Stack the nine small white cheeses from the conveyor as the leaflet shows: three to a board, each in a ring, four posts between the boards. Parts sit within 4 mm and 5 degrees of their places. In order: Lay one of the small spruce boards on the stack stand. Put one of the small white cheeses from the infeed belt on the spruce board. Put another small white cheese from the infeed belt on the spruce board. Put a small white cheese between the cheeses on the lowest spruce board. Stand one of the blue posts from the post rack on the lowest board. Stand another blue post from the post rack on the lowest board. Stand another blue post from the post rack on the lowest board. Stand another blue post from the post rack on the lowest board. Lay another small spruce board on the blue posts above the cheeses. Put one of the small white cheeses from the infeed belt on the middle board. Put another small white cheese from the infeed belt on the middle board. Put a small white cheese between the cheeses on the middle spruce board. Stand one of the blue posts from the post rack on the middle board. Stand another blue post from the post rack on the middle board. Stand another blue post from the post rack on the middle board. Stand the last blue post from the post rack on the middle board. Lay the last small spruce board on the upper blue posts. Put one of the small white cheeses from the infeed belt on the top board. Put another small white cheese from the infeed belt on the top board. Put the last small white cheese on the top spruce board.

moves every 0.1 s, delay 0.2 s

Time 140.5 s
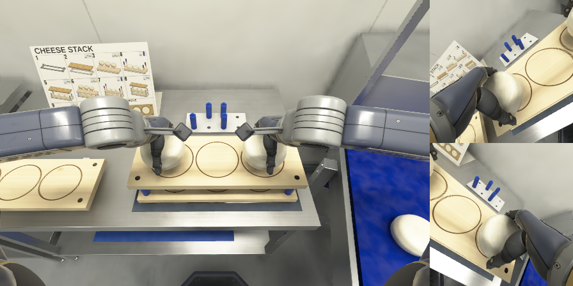C552 R532609330500600497491503600096t515486622i522612621m505608625r488602623l472601604e611552286 L467609330500600496491496400096t516513622i522388621m505391624r488395622l472397603e387552287 E500552

hold
hold
hold
hold
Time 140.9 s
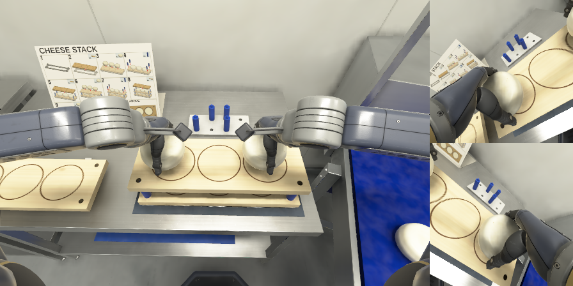C552 R532609330500600497491503600096t515486622i522612621m505608625r488602623l472601604e612552289 L467609330500600496491496400096t516513622i522388621m505391624r488395622l472397603e387552288 E500552

R505500502500502500500 L506499503500501500500
R510502502500503500500 L511500505500502500500
R510507501500502500500 L510506504
R506511500 L507512501501501500500
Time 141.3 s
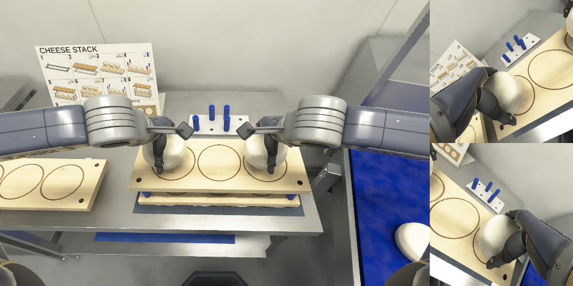C552 R533609331500600497493503600096t515486622i522612621m505608625r488602623l472601604e612552288 L469609331500600496490496401096t516513622i522388621m505391624r488395622l472397603e388552289 E500552

R502510499 L503511500501501500500
R500507498t496519502i499469507m499485501r501494501 L500507499t496482502i498529507m500512501
L499503499
R500499498
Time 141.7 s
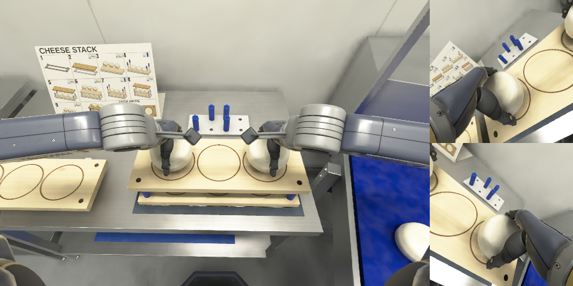C552 R535614332500600497494503600096t515486622i522612621m505608625r488602623l472601604e613555286 L471614332500600496488496401096t516513622i522388621m505391624r488395622l472397603e390555293 E500552

hold
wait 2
R499498499
R499501499 L500500498
R499506498 L500505498
